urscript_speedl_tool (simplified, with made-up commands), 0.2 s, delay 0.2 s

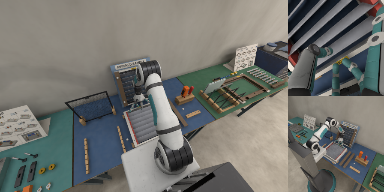R -33 854 582, 11 95 -30, -34 32 88, 34, tips 0 -25 146, 112 -36 130, 14 20 146, -15 20 146, -112 -36 129. Base. Camera 922, 0 77 64, 100 0 0

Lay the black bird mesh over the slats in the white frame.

speedl(in_tool([0.012, -0.045, -0.076, -0.08, -0.03, 0.01]), a=5)
rq_move(199)
set_thumb([0.000, 0.000, 0.000])
set_index([0.000, 0.000, 0.000])
set_middle([0.000, 0.000, 0.000])
set_ring([0.000, 0.000, 0.000])
set_little([0.000, 0.000, 0.000])
set_base([0.000, 0.000, 0.00])
